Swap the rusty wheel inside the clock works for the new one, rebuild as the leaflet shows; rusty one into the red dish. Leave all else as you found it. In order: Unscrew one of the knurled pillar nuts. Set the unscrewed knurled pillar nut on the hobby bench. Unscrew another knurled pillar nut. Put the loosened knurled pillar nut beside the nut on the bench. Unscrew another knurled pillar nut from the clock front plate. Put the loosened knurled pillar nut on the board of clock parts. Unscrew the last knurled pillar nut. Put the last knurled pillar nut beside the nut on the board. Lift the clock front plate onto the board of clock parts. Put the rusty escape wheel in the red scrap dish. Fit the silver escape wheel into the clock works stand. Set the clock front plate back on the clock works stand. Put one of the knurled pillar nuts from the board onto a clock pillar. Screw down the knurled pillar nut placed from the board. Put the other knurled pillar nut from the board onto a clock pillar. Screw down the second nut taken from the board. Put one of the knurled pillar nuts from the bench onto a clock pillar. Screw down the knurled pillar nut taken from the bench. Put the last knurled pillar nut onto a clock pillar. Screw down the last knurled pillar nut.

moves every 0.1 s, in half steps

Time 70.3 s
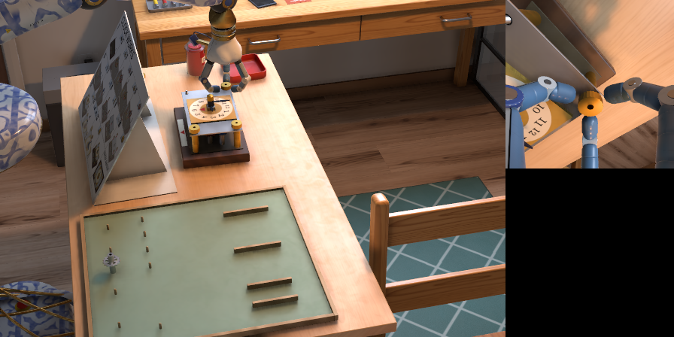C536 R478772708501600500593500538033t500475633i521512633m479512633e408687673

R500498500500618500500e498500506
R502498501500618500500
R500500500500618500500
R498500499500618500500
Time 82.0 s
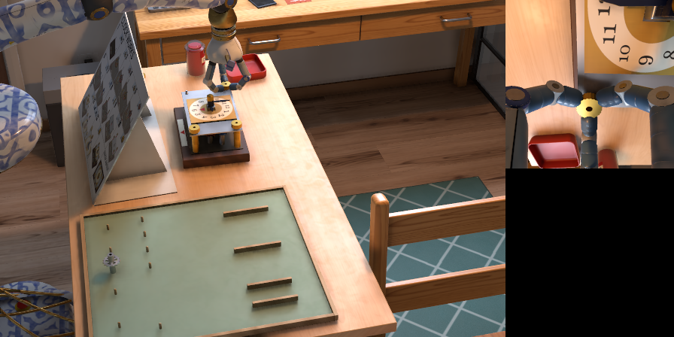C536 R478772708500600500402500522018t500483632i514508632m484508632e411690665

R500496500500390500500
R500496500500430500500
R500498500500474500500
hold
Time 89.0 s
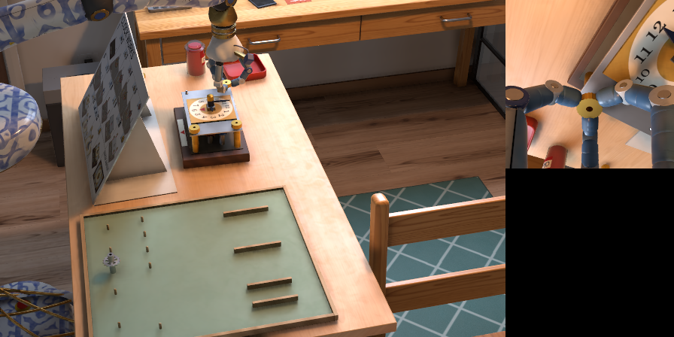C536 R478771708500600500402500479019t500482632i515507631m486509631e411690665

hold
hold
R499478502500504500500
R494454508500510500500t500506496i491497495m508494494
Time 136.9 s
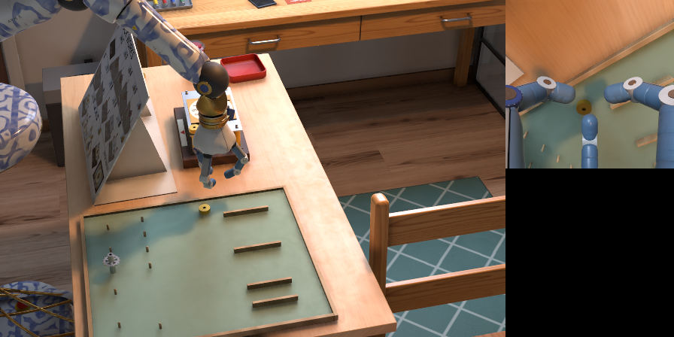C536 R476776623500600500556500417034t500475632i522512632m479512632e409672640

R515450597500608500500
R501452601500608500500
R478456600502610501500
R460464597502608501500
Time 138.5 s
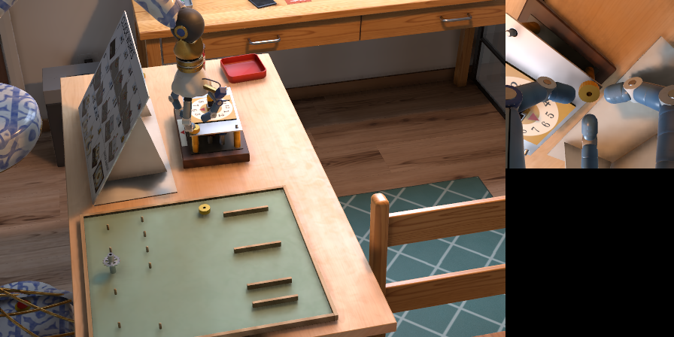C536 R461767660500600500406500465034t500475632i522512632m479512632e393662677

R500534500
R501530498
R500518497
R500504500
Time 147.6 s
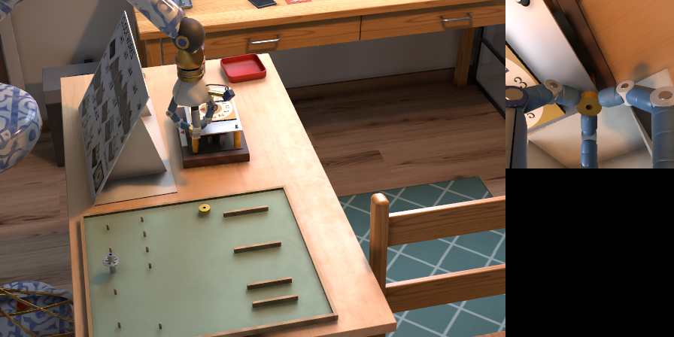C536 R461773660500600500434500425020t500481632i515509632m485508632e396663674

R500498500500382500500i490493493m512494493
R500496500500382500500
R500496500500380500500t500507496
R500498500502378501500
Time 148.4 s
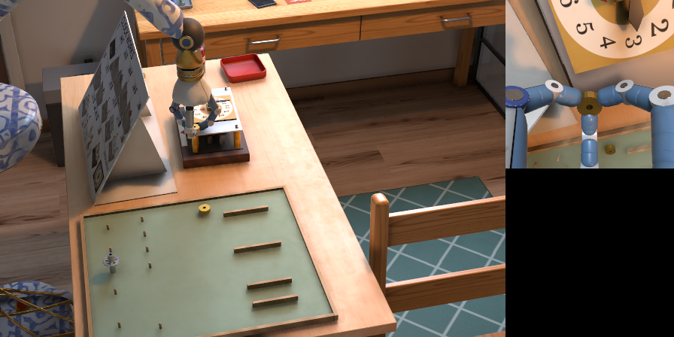C536 R461772660500600500588500452019t500482632i515508632m486508632e398658658

R498498499500380503500
R498496499502382501500
R498498499500382500500
R498498499500380500500
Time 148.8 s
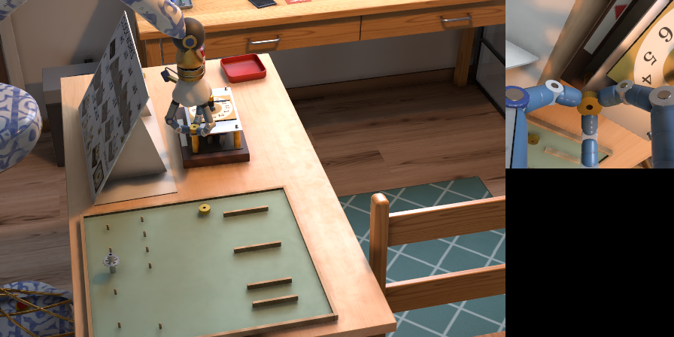C536 R461772660500600499592500539019t500482632i515508632m486508632e399658650

R498496499500380500500
R500498497502382501500
R500498497502382501500
R500498497500380500500
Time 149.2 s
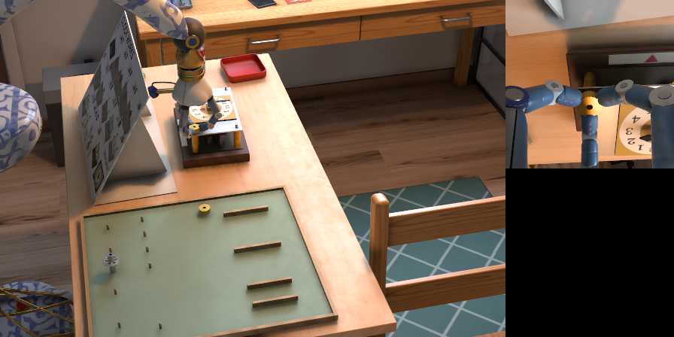C536 R461772660500600500527500596019t500482632i515508632m486508632e400658642

R500498497500380500500
R500498497500380500500
R500498497500380500500
R498498499502382501500
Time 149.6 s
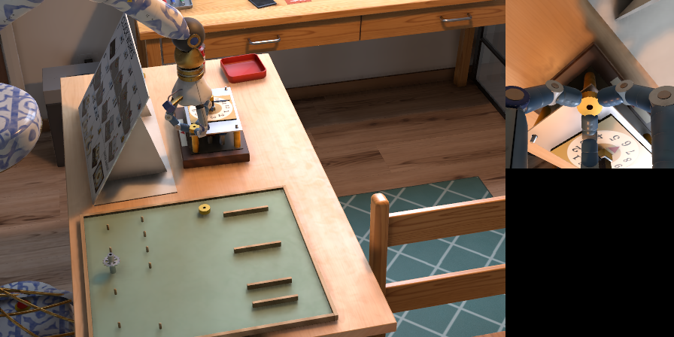C536 R461772660500600500441500581019t500482632i515508632m485508632e401660635

R498498499502380501500
R500498497500382500500
R498498499500388500500
R498498499500430500500
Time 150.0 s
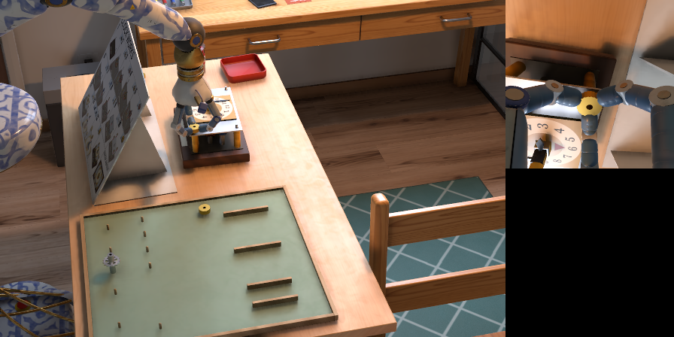C536 R461772660500600500401500512019t500482632i515508632m485508633e403664627

hold
hold
hold
Rt500503498i495497496m506496496
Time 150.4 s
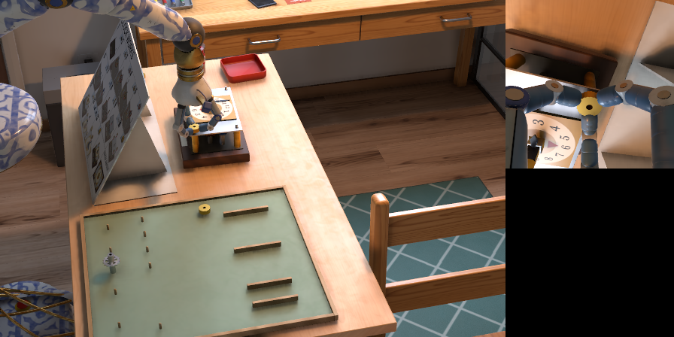C536 R461772660500600500400500508019t500482632i515508632m485508633e403664626

R498498499500512500500t500501500i499500500m501500500
R498498499500552500500t500499500i501501500m499500500
R500498500500596500500t500498500i501501500m499501500
R500500500500616500500t500498499i502501499m499500499
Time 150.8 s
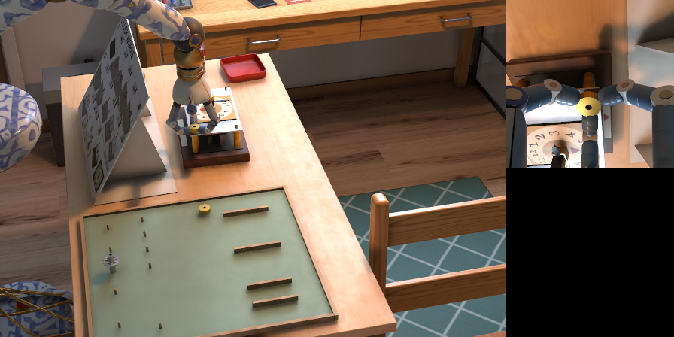C536 R461772660500600500416500554023t500480632i516509632m484510633e402662629

R500500500500620500500t500497500i502502500m498500500
R501500498500618500500t500495500i504503500m495502499
R500498500500620500500t500496500m494503499
R500500500500618500500t500498500m496502499
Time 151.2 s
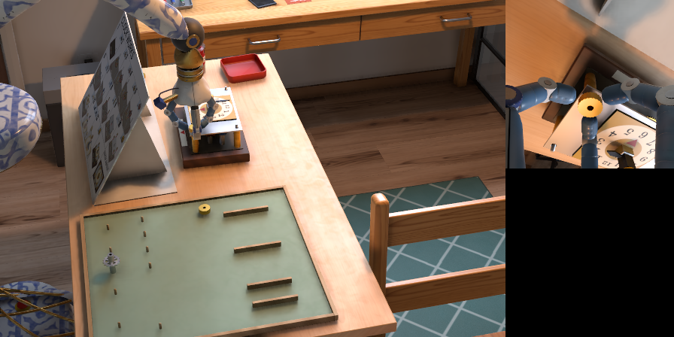C536 R461772660500600500490500599032t500475632i520512632m479512632e401659637

R500500500500618500500m499501500
R500500500500618500500
R500500500500618500500
R500498500500618500500
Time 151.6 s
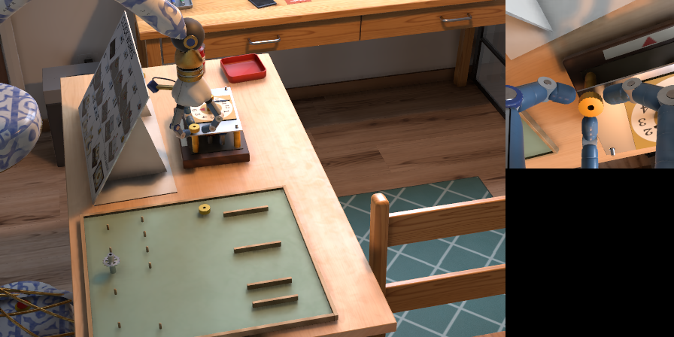C536 R461772660500600500571500571033t500476632i521512632m479512632e400658645

R500498500500618500500
R500500500500620500500
R500500500500620500500
R500500500500618500500
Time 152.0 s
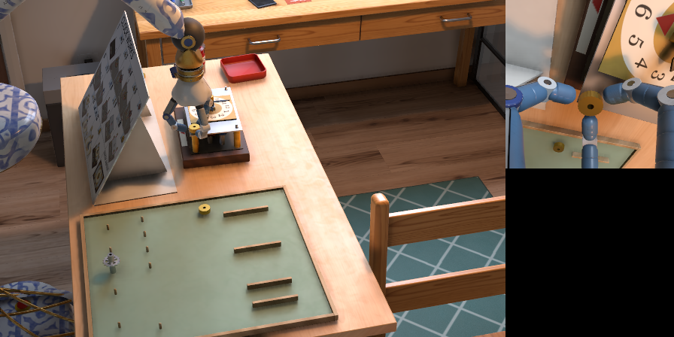C536 R461772660500600500599500488033t500476632i521512632m479512632e399657653

R502500501500616500500
R502498501500618500500
R500498500500620500500
R498500499500620500500
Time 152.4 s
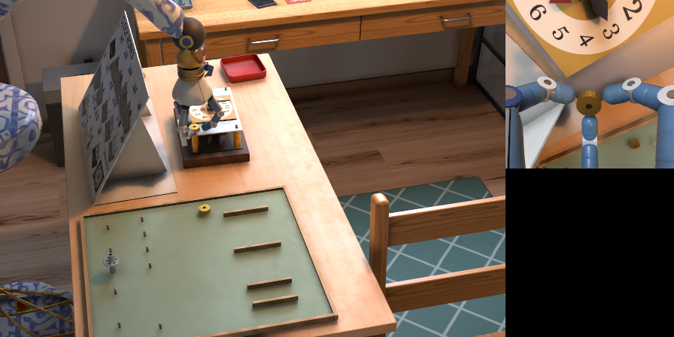C536 R461772660500600500553500415033t500476632i521512632m479512632e398658661

R498500499500618500500
R500500500500618500500
R500500500500620500500
R498500499499618502500
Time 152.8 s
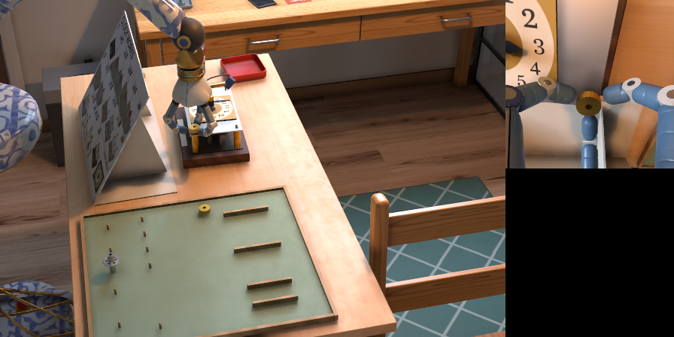C536 R461772660500600501477501403033t500476632i521512632m479512632e397661668

R498500499499618502500
R499498502498618499500
R499500502498610499500
R502500501500568500500
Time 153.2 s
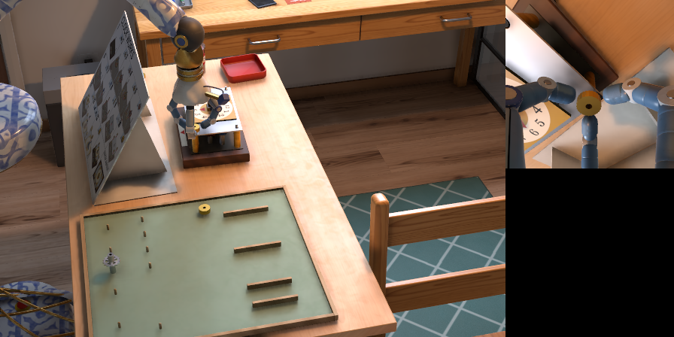C536 R461772660500600500408500460033t500476632i521512632m479512632e395664676

R500500500500524500500
hold
hold
R500500500t500503500i498499500m502499500
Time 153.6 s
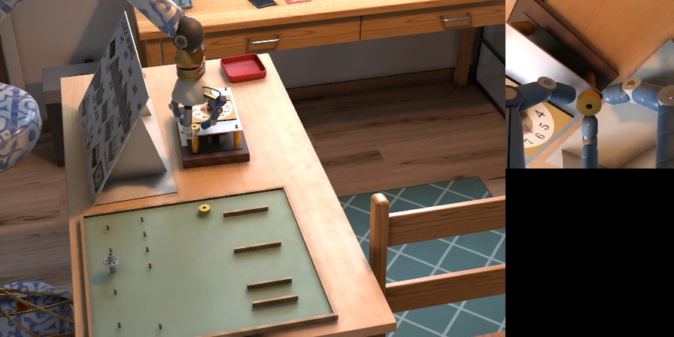C536 R461772660500600500407500464033t500476632i521512632m479512632e395664677

Rt500505500i496498500m504498500
hold
R500500500t500504500i496498500m504498500
Ri496498500m504497500
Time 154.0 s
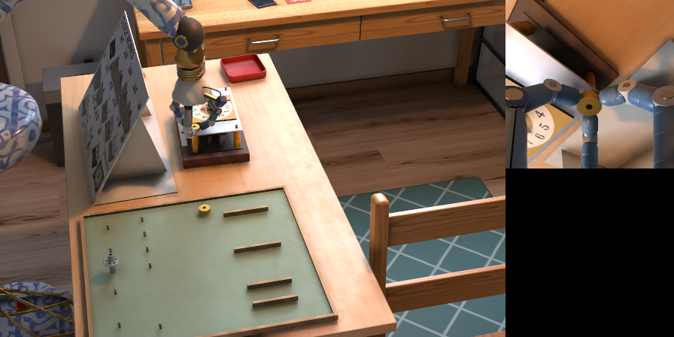C536 R461772660500600500407500464023t500481632i516510632m483510632e395664677

Rt500503500i496498500m504497500
Rt500498500i500499500m500499500
Rt500502498i496497497m504498497
Rt500505496i492495494m508495494
Rt500508495i489494492m511494492
R500500500500492500500t500507496
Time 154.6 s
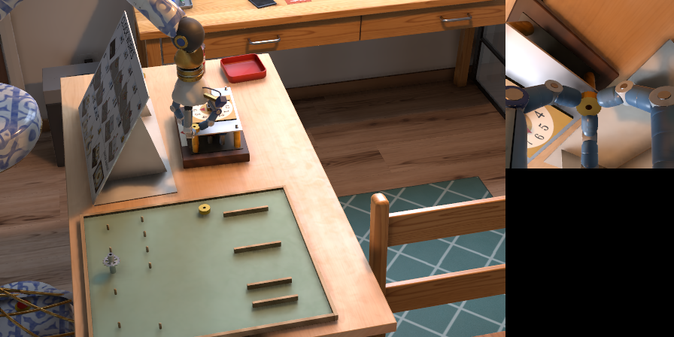C536 R461772660500600500407500464019t500482631i515509632m485509632e395664676

R500500500500452500500
R500498500500406500500
R500498500500386500500
R500500500500380500500
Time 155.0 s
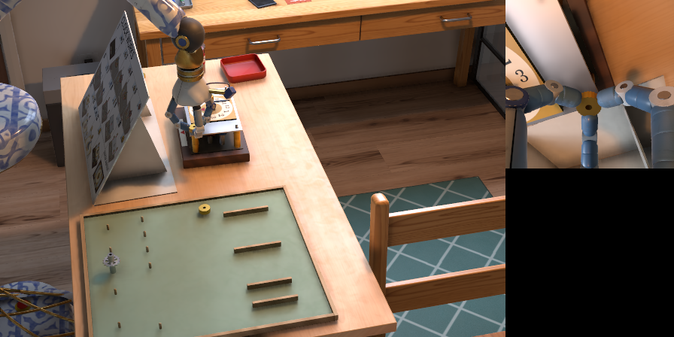C536 R461772660500600500442500419019t500482631i514509631m485509632e396662672

R500500500500380500500
R500500500500382500500
R500500500500380500500
R500500500500380500500
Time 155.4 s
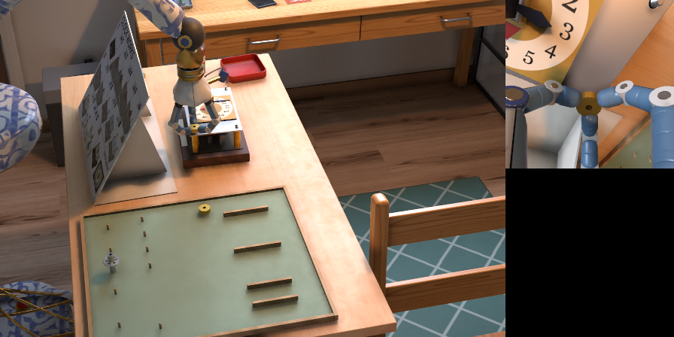C536 R461772660500600499527499404019t500482631i515509631m485509632e397659664

R500500500502380501500
R498500499502382501500
R498500499500382500500
R498500499500380500500
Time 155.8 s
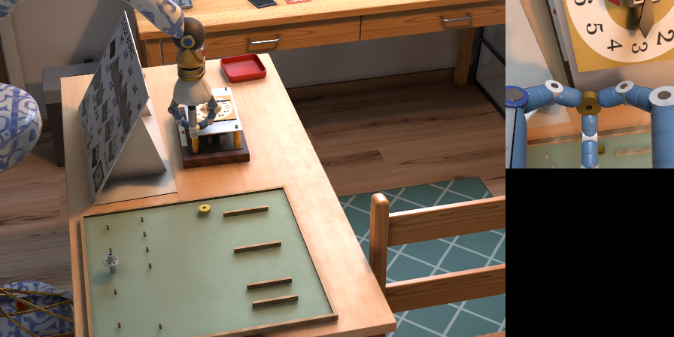C536 R461772660500600499593500462019t500482631i515509631m485509632e398658656

R498500499502382501500
R498500499502382501500
R498500499500380500500
R500500497500380500500t500506497i491493494
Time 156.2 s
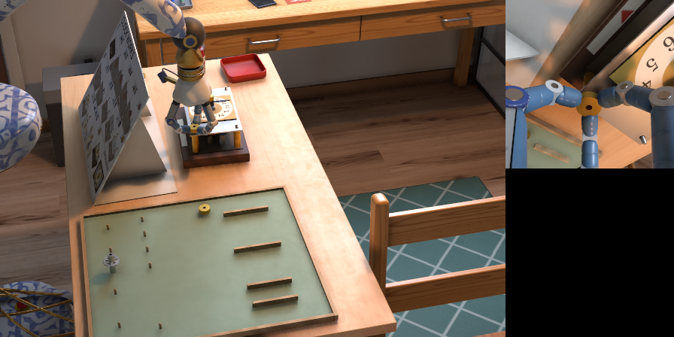C536 R461772660500600500592500538019t500482631i514509631m485509632e399658648

R500500497500380500500
R500500497502382501500
R500500497502380501500
R500500497500382500500
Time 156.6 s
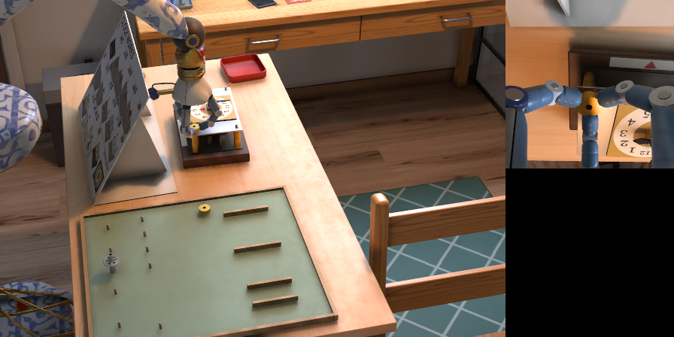C536 R461772660500600500517500599019t500482631i515509632m485509632e401659640

R500500497500380500500
R500500497500382500500
R500498497500380500500
R500498497500380500500
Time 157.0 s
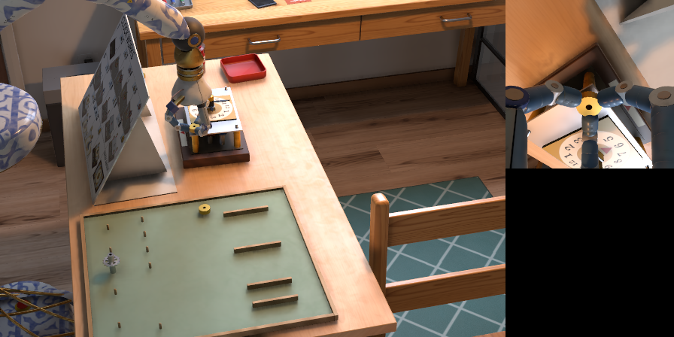C536 R461772660500600500433500574019t500482631i515509632m485509632e402661632

R501498498502382501500
R501500498502390501500
R500500500501430498500
hold
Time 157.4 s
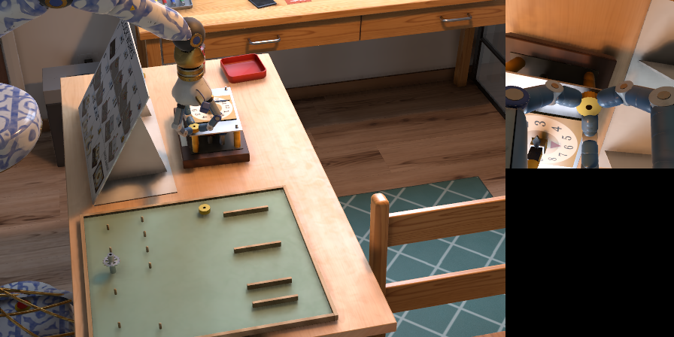C536 R461772660500600500400500509019t500482631i515509632m485509632e402664626

hold
hold
Rt500503499i495496497m505496497
R500500500500512500500t500500501i499500500m501500500
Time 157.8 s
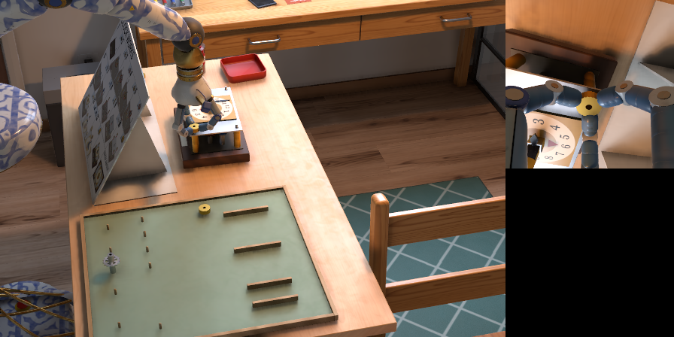C536 R461772660500600500400500509019t500482632i515509632m485509632e402664626

R500500500499554502500t500499500i501501500m499500500
R501500498499596502500t500498500i501501500m498501500
R501500498500616500500t500498499i502501499m498501499
R500500500500618500500t500497500i502501500m497501500
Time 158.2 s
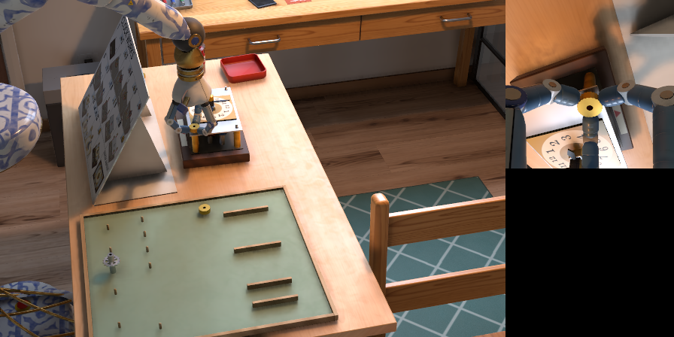C536 R461772660500600500430500571024t500480632i516510632m483511632e402661631

R500500500500618500500t500497500i504502500m496501500
R502498501500620500500i503502500m497501500
R499498502500618500500t500498500i503502500
R500500500500618500500
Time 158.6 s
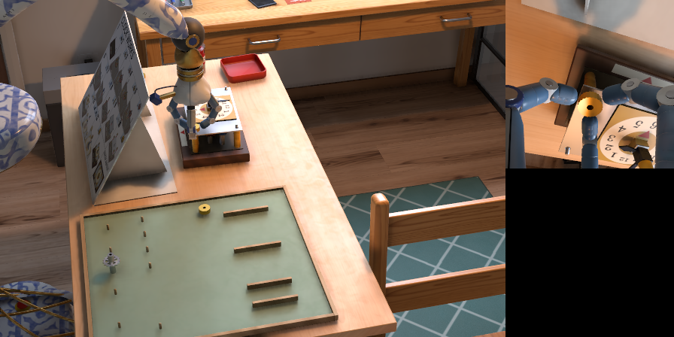C536 R461772660500600500512500599031t500477632i520512632m480512632e401659639

R500500500500618500500t500499501i501501501m499500501
R500500500500618500500t500499501i501500501
R498500499499618502500
R500500500500620500500
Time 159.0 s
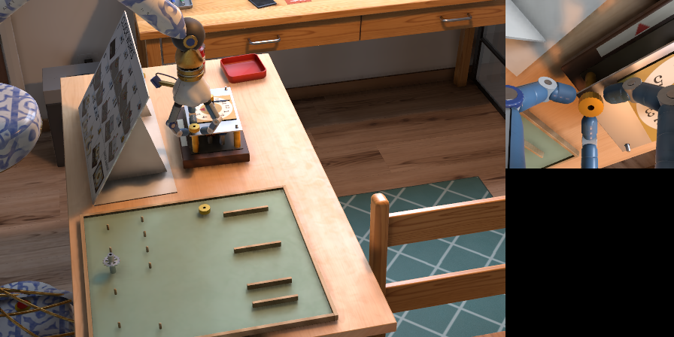C536 R461772660500600500585500552033t500476633i521512633m479512633e400658647

R500498500500618500500
R500498500500618500500
R500498500500618500500
R500500500500618500500
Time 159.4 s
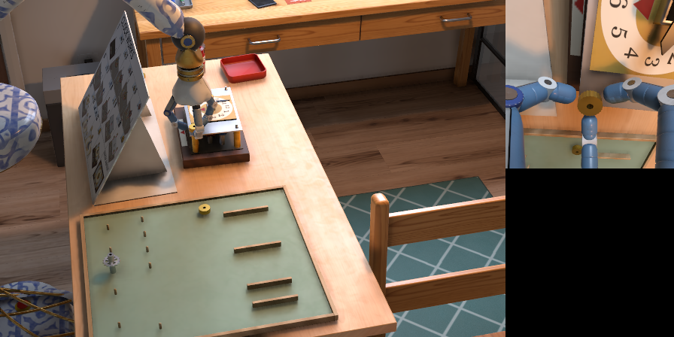C536 R461772660500600500594500466033t500476633i521512633m479512633e398657655

R500500500500618500500
R500500500500618500500
R500500500499618502500
R500500500499618502500
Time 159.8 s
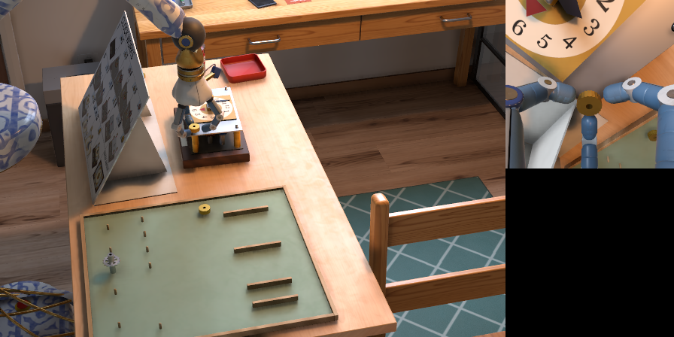C536 R461772660499600500543501410033t500476633i521512633m479512633e397659662

R500500500498618499500
R498498499498618499500
R497500500500618500500
R500500500500620500500
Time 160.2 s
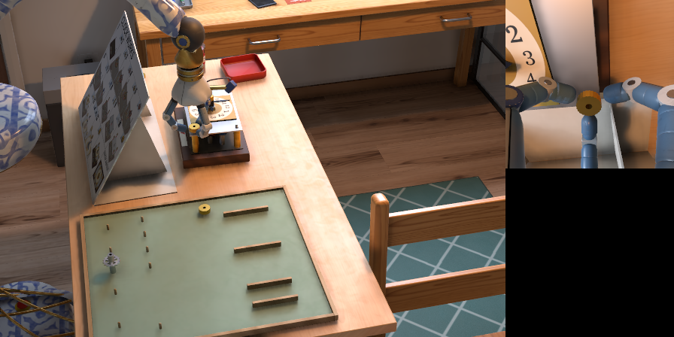C536 R461772660500600501446500416033t500476633i521512633m479512633e396661670

R500500500500618500500
R500502500500610500500
R500500500499570502500
R500500500
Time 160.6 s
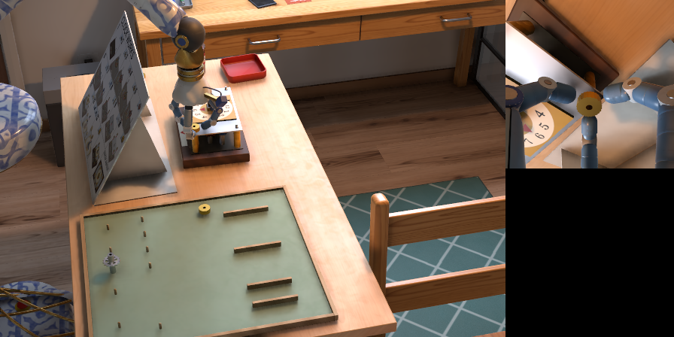C536 R461772660499600500406499465033t500476633i521512633m479512633e395664676

hold
hold
Rt500503500i497499500m503499500
Rt500505500i495498500m505498500
Rt500505500
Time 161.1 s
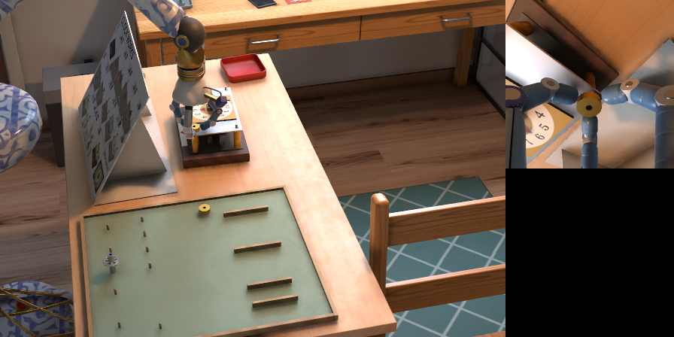C536 R461772660499600500407499464026t500479633i518511633m482511633e395665676

Rt500504500i496497500m505497500
Rt500503500i496497500m505497500
Rt500498500i496497500m500499500
R500500500500492500500t500500499i498499499m502498498
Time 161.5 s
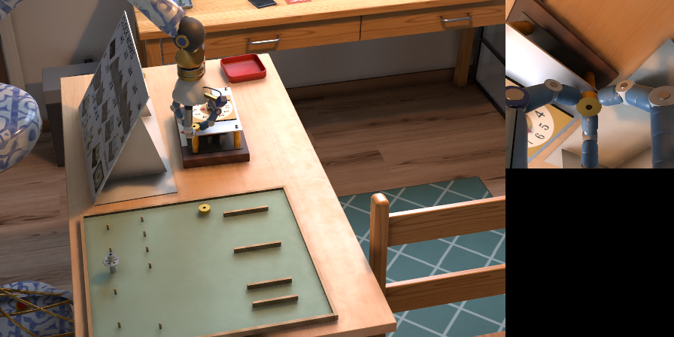C536 R461772660499600500407499464022t500480633i515509634m484509634e395665676

R500500500500450500500t500504497i494497495m507496495
R500500500501406498500t500507496i492495493m510495493
R501498498501386498500i492494494
R501498498500382500500t500506497i491494494m510495494
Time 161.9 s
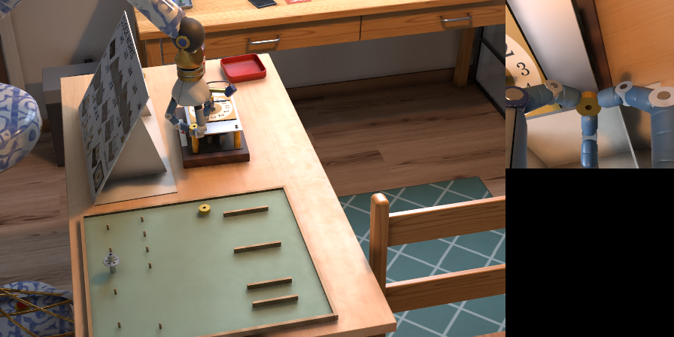C536 R461772660500600500451500413019t500482632i514509632m485508632e396662672

R500498500500378500500t500507496i490493493m510494493
R500498500500380500500m511494493
R500498500500382500500
R500498500500382500500
